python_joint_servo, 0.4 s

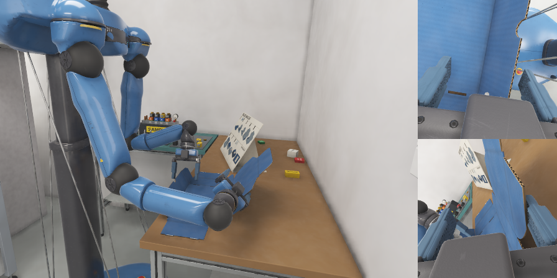R joints 20 14 77 87 -97 -45, 548 -151 147, 23 97 -5, 69 -20 -69, 94. L joints -7 -15 127 27 -107 -78, 329 87 59, 0 -43 -90, -100 8 -4, 94. Torso joints 718. Base. Camera 512 -944 507, -8 96 -25, 100 9 3
right.servo_j([0.351, 0.249, 1.339, 1.522, -1.691, -0.794])
right.gripper.move(0.094)
left.servo_j([-0.130, -0.256, 2.223, 0.463, -1.873, -1.363])
left.gripper.move(0.094)
torso.move(0.718)
base.move(0.000, 0.000, 0.000)

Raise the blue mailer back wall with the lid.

right.servo_j([0.351, 0.255, 1.289, 1.516, -1.689, -0.839])
left.servo_j([-0.129, -0.258, 2.218, 0.462, -1.866, -1.367])
torso.move(0.732)
